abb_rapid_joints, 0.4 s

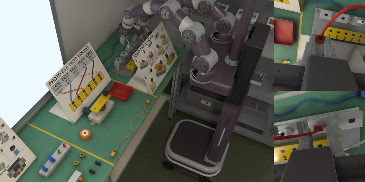R joints -4 54 28 53 -4 26 9, 640 -158 115, 32 -1 -95, -2 -100 0, 32. L joints -11 36 15 70 -4 45 12, 599 96 288, 25 0 -97, -1 -100 0, 17. Torso joints 810. Base. Camera -137 1421 1456, 29 -61 -73, -90 -44 1
T_ROB_R: MoveAbsJ [-3.8,53.8,28.1,53.3,-4.2,26.0,8.6], vmax, fine, tool0;
T_ROB_R: g_MoveTo 32.0;
T_ROB_L: MoveAbsJ [-10.8,36.2,14.5,70.3,-3.5,44.7,12.4], vmax, fine, tool0;
T_ROB_L: g_MoveTo 16.9;
Set_torso [810.1];
Set_base [0.0,0.0,0.0];

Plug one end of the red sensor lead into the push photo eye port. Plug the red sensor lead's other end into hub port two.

T_ROB_R: MoveAbsJ [-3.9,47.3,23.8,56.6,-1.6,43.6,6.2], vmax, fine, tool0;
T_ROB_L: MoveAbsJ [-11.6,37.8,14.1,68.8,-3.8,45.0,13.3], vmax, fine, tool0;
T_ROB_L: g_MoveTo 0.0;
Set_base [-0.1,0.0,0.0];
